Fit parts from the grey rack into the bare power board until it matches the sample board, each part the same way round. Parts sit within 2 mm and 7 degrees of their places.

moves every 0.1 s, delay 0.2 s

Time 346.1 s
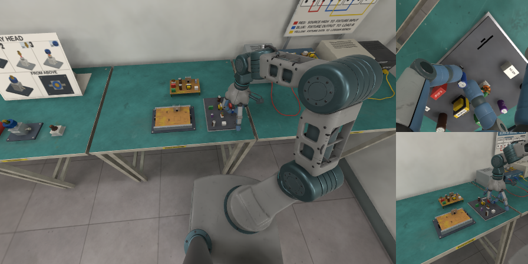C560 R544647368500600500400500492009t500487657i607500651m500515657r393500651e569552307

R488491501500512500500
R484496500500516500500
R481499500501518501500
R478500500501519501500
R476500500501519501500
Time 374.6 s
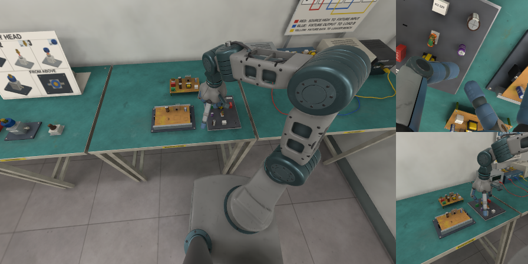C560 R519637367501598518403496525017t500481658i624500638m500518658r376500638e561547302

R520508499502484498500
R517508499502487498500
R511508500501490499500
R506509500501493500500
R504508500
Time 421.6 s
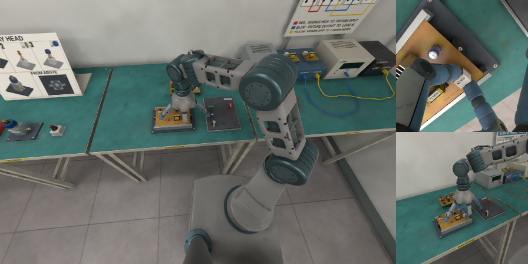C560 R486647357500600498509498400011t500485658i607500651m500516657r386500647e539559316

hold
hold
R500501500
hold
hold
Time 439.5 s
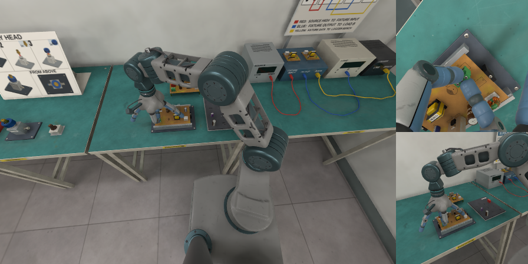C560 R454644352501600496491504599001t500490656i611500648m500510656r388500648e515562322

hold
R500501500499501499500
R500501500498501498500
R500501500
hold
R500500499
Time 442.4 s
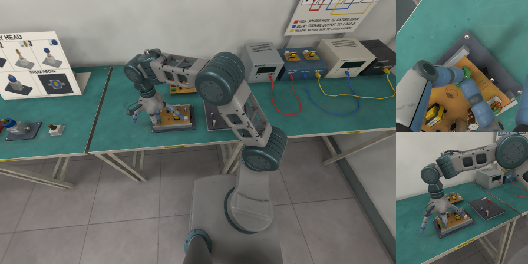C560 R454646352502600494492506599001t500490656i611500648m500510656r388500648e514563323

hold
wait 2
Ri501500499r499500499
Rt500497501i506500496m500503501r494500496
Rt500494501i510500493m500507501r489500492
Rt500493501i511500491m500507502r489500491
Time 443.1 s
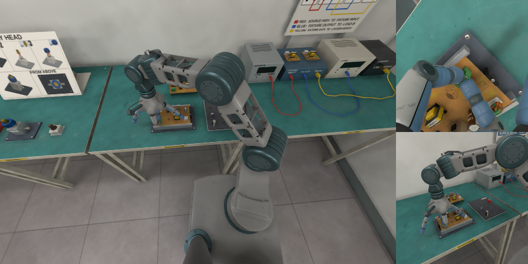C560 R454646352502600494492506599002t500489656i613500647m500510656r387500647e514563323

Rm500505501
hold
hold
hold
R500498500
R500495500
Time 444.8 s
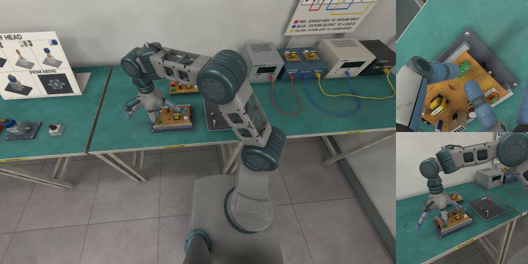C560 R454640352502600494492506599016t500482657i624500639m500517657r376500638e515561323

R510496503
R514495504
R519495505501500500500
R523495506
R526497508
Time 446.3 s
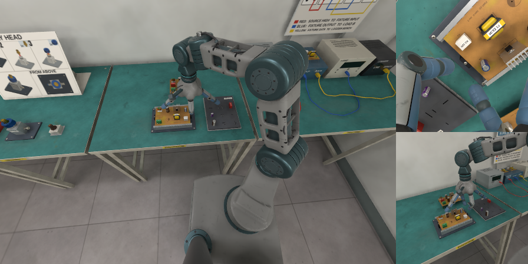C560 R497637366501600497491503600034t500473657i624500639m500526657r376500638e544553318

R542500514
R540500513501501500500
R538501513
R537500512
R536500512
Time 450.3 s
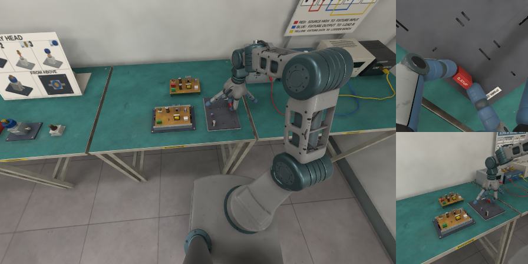C560 R543653381500600500491500600025t500478658i624500639m500522658r376500638e564556319

Rt500503499i499500500m500495498r501500501
Rt500503497i496500503m500493496r504500504
R500500500t500505497i493500506m500491496r506500505
Ri494500505m500492497r506500506
Rt500505499i493500505r506500505
Ri493500505r506500505
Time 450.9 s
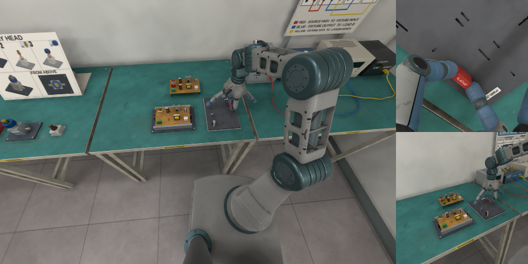C560 R543652381500600500491500600022t500479657i619500642m500520657r380500642e564556319

Ri493500505r503500502
hold
Rt500505498i495500503
hold
R500499500
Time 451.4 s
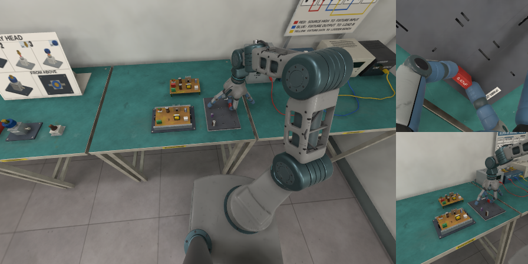C560 R543652381500600500491500600022t500480658i610500649m500520658r386500647e564556319

R500497500
R500496500
R500497500
hold
hold
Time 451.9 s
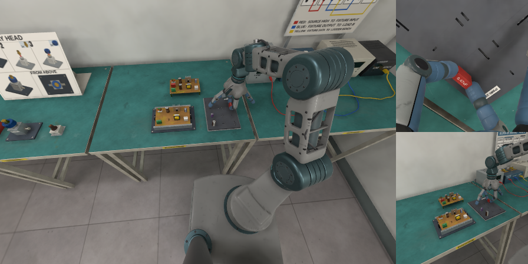C560 R543651381500600500491500600022t500480658i607500651m500521658r386500647e565556319

hold
R500495500
R500490500
R500483500
R500478500
R498475500500502501500
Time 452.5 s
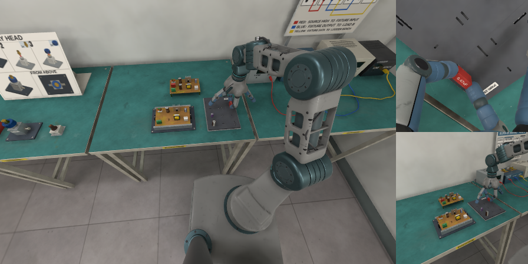C560 R544647381500600500491500600022t500480658i607500651m500521658r386500647e565554318

R495476499500504500500
R492481498499507500500
R488487497499510500500e497501498
R484493497500512500500
R480498496500514500500
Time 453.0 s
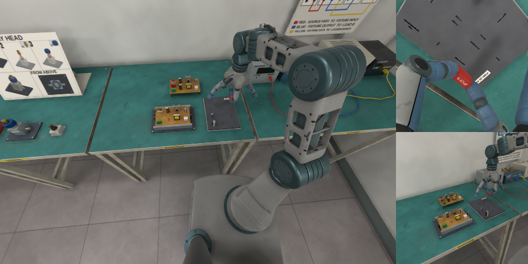C560 R540636380500600500501500600022t500480658i607500651m500521658r386500647e565552315

R476500495500515500500
R473501494499515500500
R471500493500515500500
R469500493500515500500
R467499492500515500500
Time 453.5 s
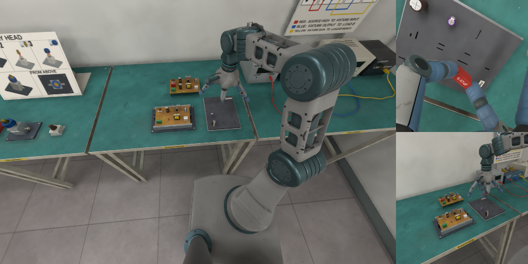C560 R527635377500600500528500596022t500480658i607500651m500521658r386500647e559552315

R464499492500515500500
R462500492500515500500
R462500491500515501500
R461501491500515501500
R461501491500515500500
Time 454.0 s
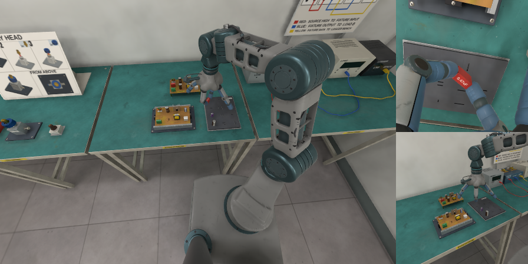C560 R509635373500600500554500584022t500480658i607500651m500520658r386500647e550552317

R460501492500515500500
R461500492500515500500
R462499492500515501500e478508505
R462499491500515501500
R463499491500515500500
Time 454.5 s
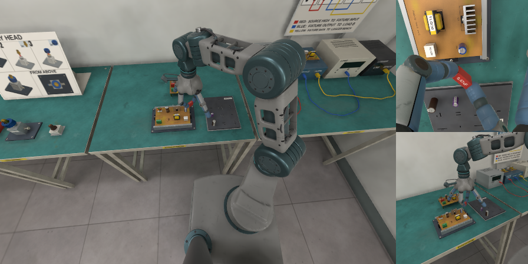C560 R488635369500600500575500566022t500480658i607500651m500520658r386500647e538554320

R464499492500515500500
R465501493500515500500
R467500493500515500500
R470500493500515500500
R472500493500515501500
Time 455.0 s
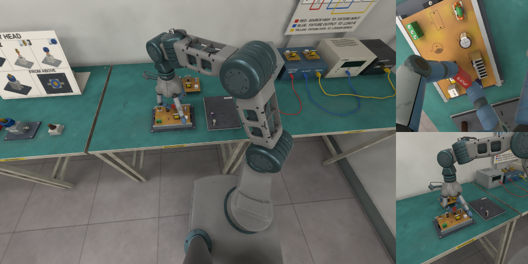C560 R469634364500600499591500542022t500480658i607500651m500520658r386500647e525556322

R476500494500515501500
R478500495500514500500
R482502496500513500500
R486504497501511500500e490506502
R491507498501508500500
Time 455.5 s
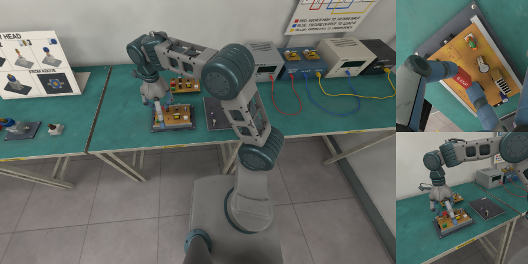C560 R456634361500600499599500517022t500480658i607500651m500520658r386500647e516558323

R494510499500505501500
R496513499
R500513500
R501512500500500500500
R500511500
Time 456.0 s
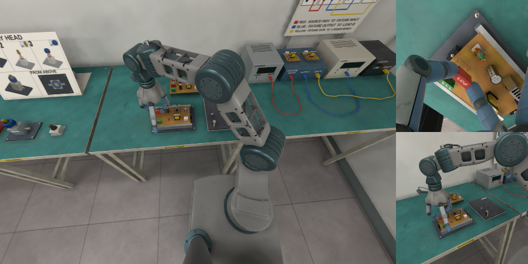C560 R453641361500600499600500508022t500480658i607500651m500520658r386500647e514562324

R499508500
R500504500
R501502500
R501502500
R500501500
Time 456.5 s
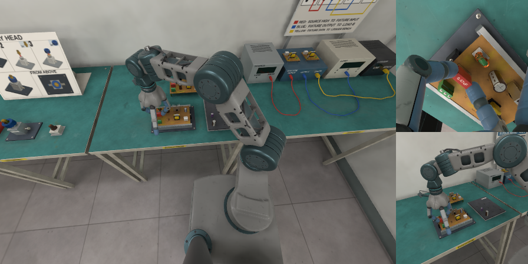C560 R453645361500600499600500508022t500480658i607500651m500520658r386500647e513563324

hold
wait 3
R501500499
hold
hold
hold
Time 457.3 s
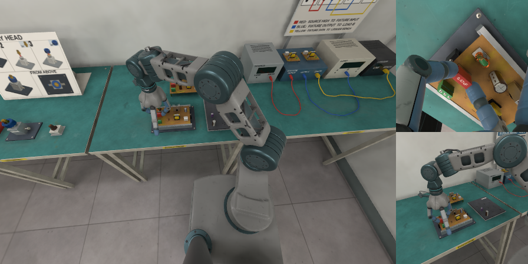C560 R453645361500600499600500508022t500480658i607500651m500520658r386500647e513563324

hold
R500501500
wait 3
R500501500
hold
R501501500
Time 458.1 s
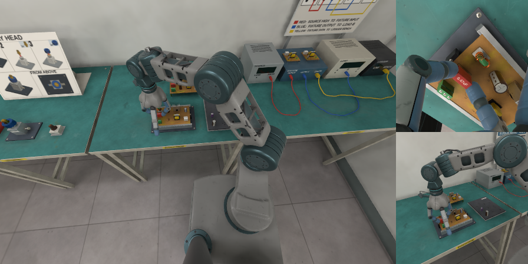C560 R453646361500600499600500508022t500480658i607500651m500520658r386500647e513563324

R501501500
R500501499
R500501499
R500501500
R500501500
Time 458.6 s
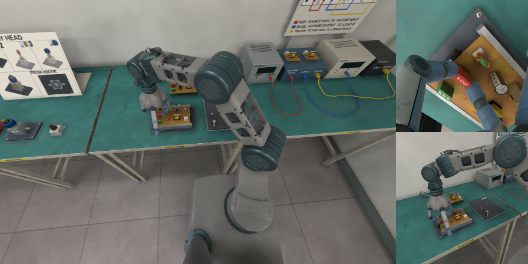C560 R453646360500600499600500508022t500480658i607500651m500520658r386500647e513563324

R500501500
hold
hold
hold
hold
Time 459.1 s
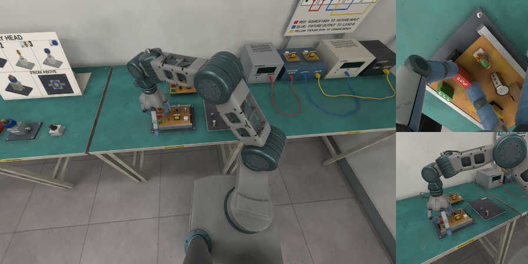C560 R453647360500600499600500508022t500480658i607500651m500520658r386500647e513563324

R500500500
hold
R500501500
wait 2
Rt500504499m500494498
Rt500501499m500498499
R500500500t500499500m500501500
Rt500497500m500503500
Rt500495500m500505500
hold
Ri506500496r496500497
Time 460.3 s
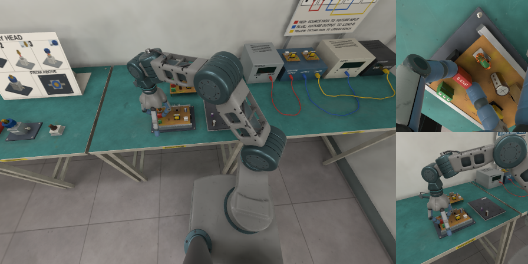C560 R453647360500600499600500508026t500477658i607500651m500523658r386500647e513564324

Ri511500493m500501500r493500495
Ri513500491
Ri510500493r494500495
R500499500t500501500i507500494
R500496500r497500497
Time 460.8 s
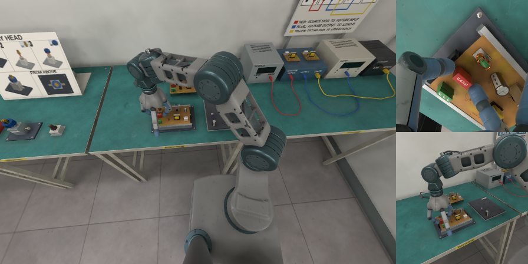C560 R453647360500600499600500508033t500474658i618500643m500526658r380500642e513564324

R500493501r498500498
R500491501i502500498
R500490500i501500499
R500490499
R501491500
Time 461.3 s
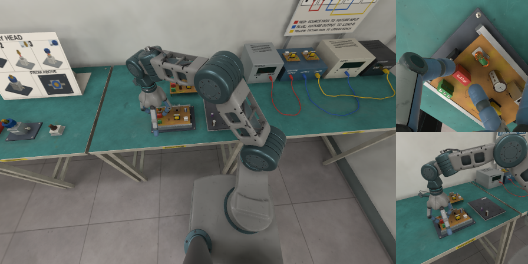C560 R453644361500600499600500508032t500475658i624500639m500526658r376500638e514563324

R500495500
R500498500
hold
hold
R503499500t500503499m500495498
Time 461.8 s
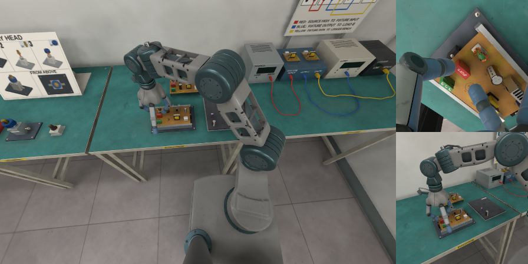C560 R453641361500600499600500508032t500475658i624500638m500526658r376500638e514562324

R506497499t500505498i496500504m500492497r503500503
R511494498t500502499i499500500m500497499r500500499
R515493498t500503499i497500502m500496498r502500502
R520494498t500499500i502500498m500501500r499500499
R525496497t500502499i498500502m500497499r502500501
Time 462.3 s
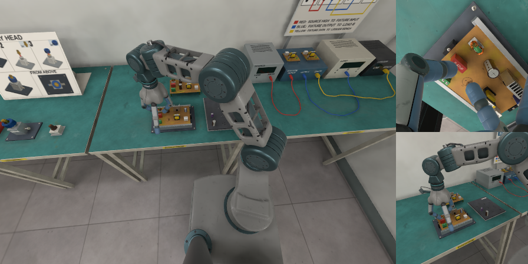C560 R457639360500600499600500508023t500479656i622500640m500520656r377500639e518560323

R529498496500500499500i494500505r504500504
R531499496r507500506
R534500496i494500505r507500505
R536500496i494500504r505500504
R538500496r504500503
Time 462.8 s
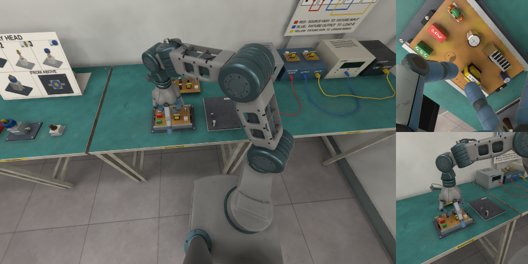C560 R473638358500600500600500508018t500480655i616500645m500518655r383500645e530555318

R538500496r506500504
R538500495i495500503r504500502
R538499495r503500502
R538499496r503500502
R538500496r503500502
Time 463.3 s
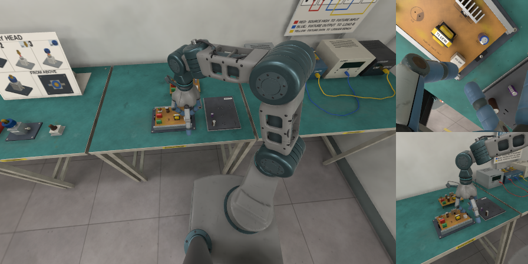C560 R493638356500600500600500508018t500480655i609500650m500518655r390500649e545550312

R535501496i499500501
R532502496
R529503496
R526504497
R522505497
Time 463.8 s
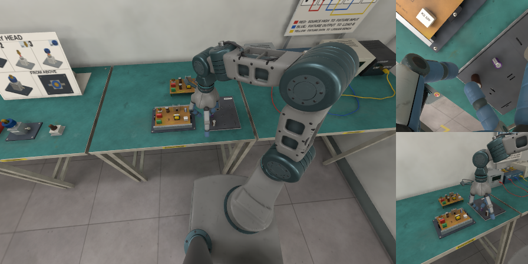C560 R511639354500600500600500508018t500480655i607500651m500518655r393500651e557547305

R518506498
R513507499
R508507499
R504506499
R501505500501500500500
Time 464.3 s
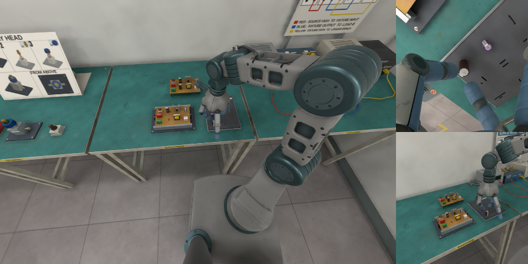C560 R519642353500600499600500508018t500480655i607500651m500518655r393500651e561547303

hold
R500502500
hold
R500501500
hold
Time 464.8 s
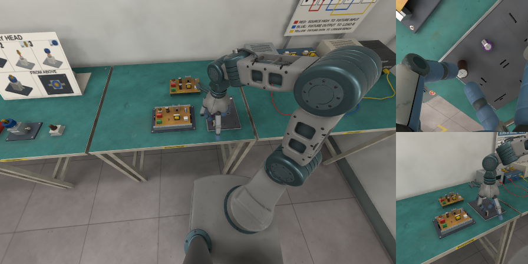C560 R519644353500600500600500508018t500480655i607500651m500518655r393500651e561547303

hold
R501501500i501500499r499500499
R501502499499499500500t500498501i508500495m500503501r492500495
R501503499t500495502i514500490m500507502r486500490
R501503500t500495502i513500490r486500489e501504500
Rm500505502
R500500500i505500495r495500495
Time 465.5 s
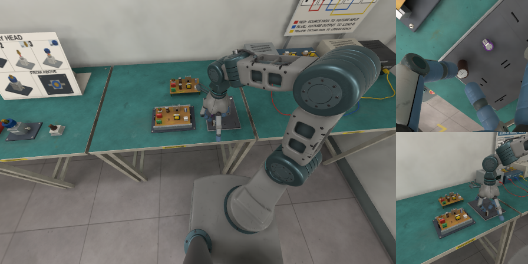C560 R520645352500600499600500509025t500477657i617500645m500522656r383500644e561547303

Rt500499500
Rr499500499
hold
R500501500
R500502500
R500504500
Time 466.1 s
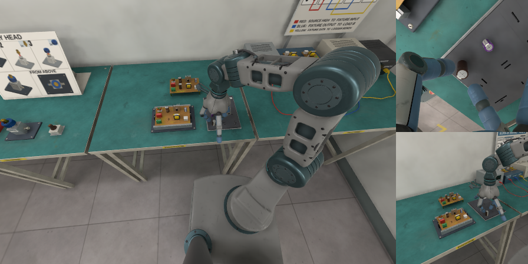C560 R520644353500600499600500509031t500475657i624500639m500525658r376500638e561547303

R500505500
R500506500
R500507500
R500507500
R500506500
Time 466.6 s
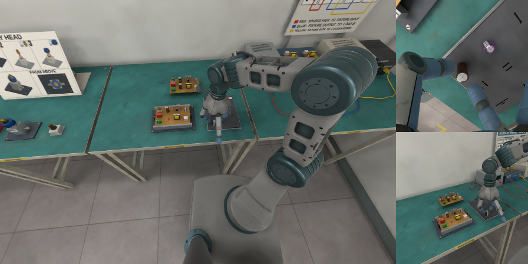C560 R520647352500600499600500509031t500475657i624500639m500525658r376500638e560548304

R500505499
R500504499
R500503500501500500500
hold
hold
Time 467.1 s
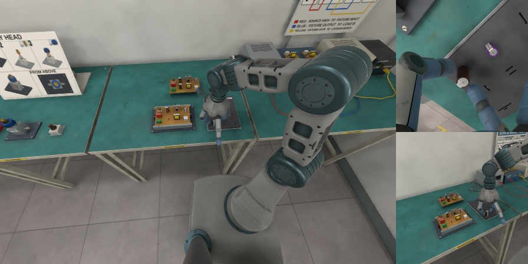C560 R520650352500600500600500509031t500475657i624500639m500525658r376500638e559548305

hold
Rt500505500m500495500
hold
Rt500505500m500495500
R500500501t500505500m500495500
Rt500505500m500495500
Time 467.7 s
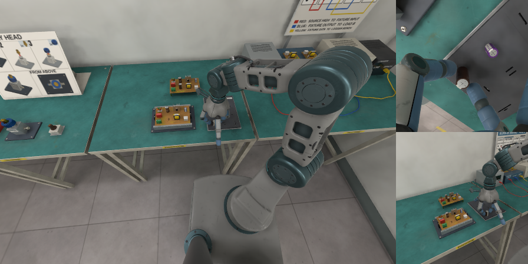C560 R520650352500600500600500509023t500479657i624500639m500521658r376500638e559548305

Rt500505500m500495500
Rt500501500m500499500
Rt500503498i499500501m500494497r502500502
Rt500504497i496500503m500493496r504500504
Rt500505497i494500505m500492496r506500505
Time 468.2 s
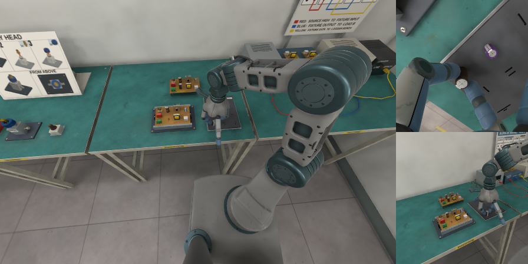C560 R520650353500600500600500509015t500483658i624500639m500518658r376500638e559548305

Rt500505498i493500506r507500505
Ri493500505r507500505
Ri493500505r507500505
hold
Ri494500504r505500503
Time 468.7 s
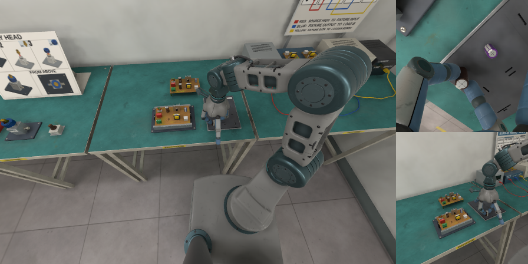C560 R520650353500600500600500509014t500484657i615500646m500517657r385500645e559548305

Rr505500503
hold
hold
hold
hold
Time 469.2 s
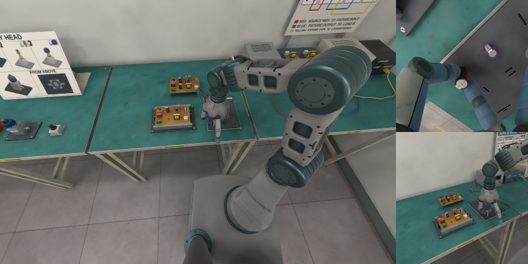C560 R520650353500600500600500509014t500484657i608500650m500517657r392500650e559548305

R501499500
hold
R500498500
R500497500
R500497500
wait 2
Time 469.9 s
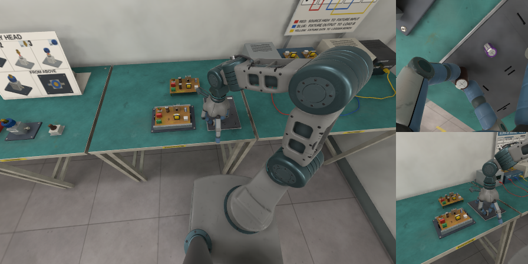C560 R520649353500600500600500509014t500484657i608500650m500517657r392500650e560548304

hold
R500496500
R500491500
R500484500
R499480500
R498478500500498500500
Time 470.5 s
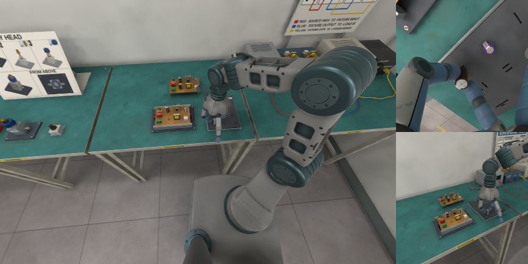C560 R520645353500600500600500509014t500484657i608500650m500517657r392500650e561547303

R496478500500495500500
R493483500499491500500
R488488501499488500500
R485494501500485500500
R482498501500482500500
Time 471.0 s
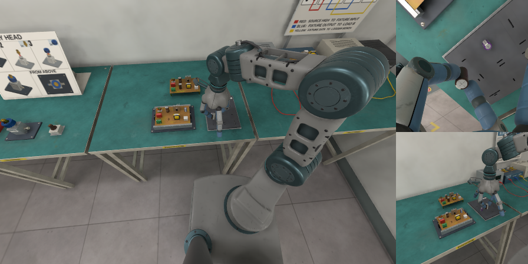C560 R517636353500600500598500521014t500484657i608500650m500517657r392500650e562546302

R479500502500481500500
R476500503500481500500
R474500502501481500500
R473499501501481500500
R472500501500481500500
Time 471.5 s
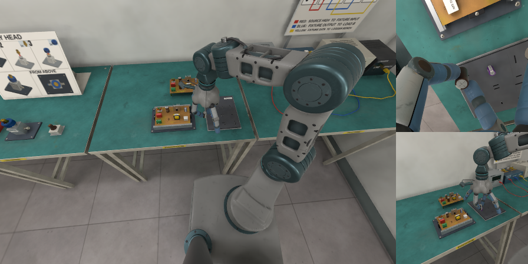C560 R505635354500600500585500553014t500484657i608500650m500517657r392500650e555547306

R471500502500481500500
R470500503501480500500
R469500502501480500500
R470500502500481500500
R470500502500481500500
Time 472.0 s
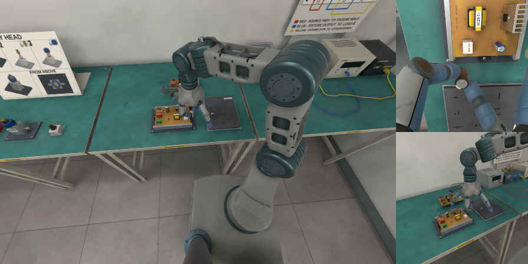C560 R490635355500600501561499579014t500484657i608500650m500517657r392500650e544550311

R471500502500481501500
R472500502500481501500
R474500502501481500500
R476500502501481500500e482509506
R479501501500481500500
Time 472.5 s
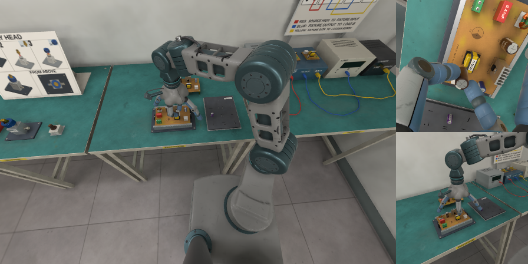C560 R475635356500600501530499596014t500484657i608500650m500517657r392500650e533553316

R482501501500481500500
R483502501501483501500
R486503501501486501500
R492505501500490500500
R495509500500493500500
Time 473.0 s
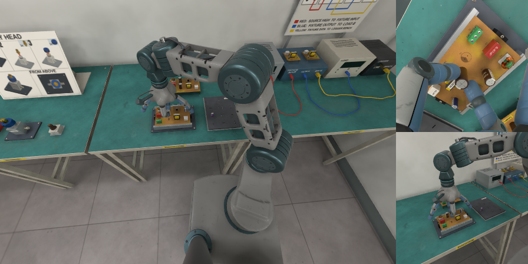C560 R465635357499600501498499600014t500484657i608500650m500517657r392500650e526556318

R497510500
R499511500
R500511500
R501510500
R501506500
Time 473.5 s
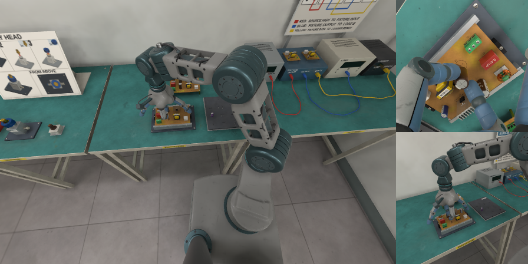C560 R464641357499600501492499600014t500484657i608500650m500517657r392500650e523557319

R500504500
hold
R500501500
hold
hold
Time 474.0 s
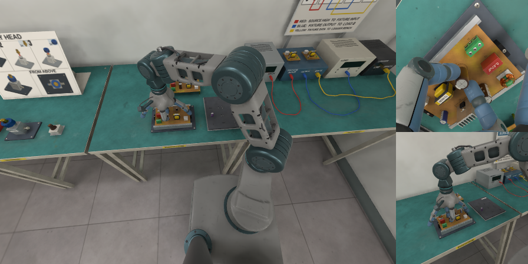C560 R464643357499600501492499600014t500484657i608500650m500517657r392500650e523558320

hold
R500500499
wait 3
R500501500
hold
R500501500
R500501500
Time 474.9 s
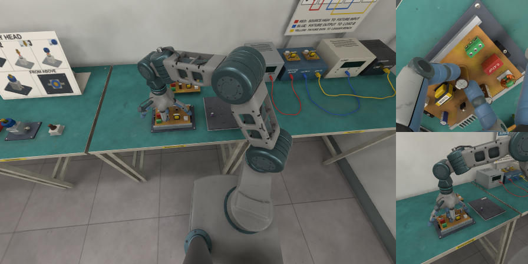C560 R464643357499600501492499600014t500484657i608500650m500517657r392500650e523558319

hold
R500501500
R500501500
R500501500
R501501500
